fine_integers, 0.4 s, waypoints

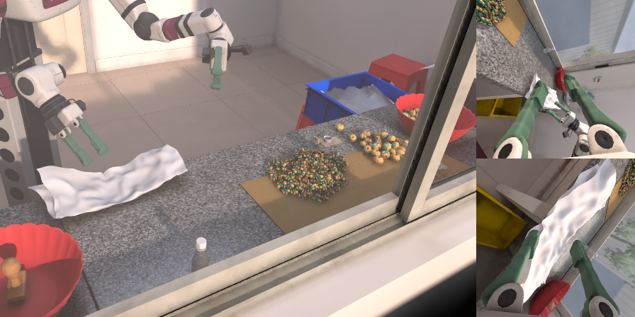R 344 -322 818, 68 -11 -73, 72 -12 69, 56. L 576 -59 949, 22 -95 -21, 5 -20 98, 30. Camera 845 -1125 1433, -15 82 -56, 97 23 8
34386,-32169,81799,19046,16056,6380,5578,57578,-5897,94880,17705,2042,1651,2974

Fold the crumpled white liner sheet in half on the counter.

34882,-32156,76696,18518,15487,6864,5180,57594,-5925,94860,17708,2042,1653,2973
